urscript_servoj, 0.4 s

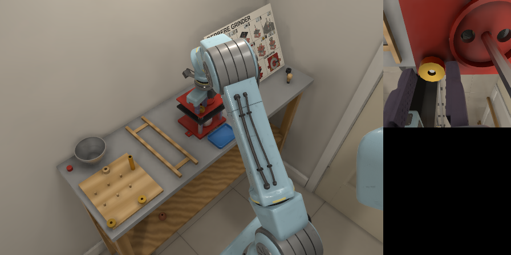R joints 14 41 -18 91 -1 60 115, 563 -246 954, 0 0 -100, 19 -98 0, 35. Torso joints 524. Base. Camera 19 331 1705, 49 -46 -74, -69 -73 0
servoj([0.2493, 0.7078, -0.3181, 1.5834, -0.0171, 1.0418, 2.0121])
rq_move(131)
set_torso([0.524])
set_base([0.000, 0.000, 0.0000])

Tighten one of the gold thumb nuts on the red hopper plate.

servoj([0.3803, 0.7017, -0.0793, 1.5543, -0.2110, 1.0348, 1.2588])
set_base([0.000, 0.000, 0.0003])
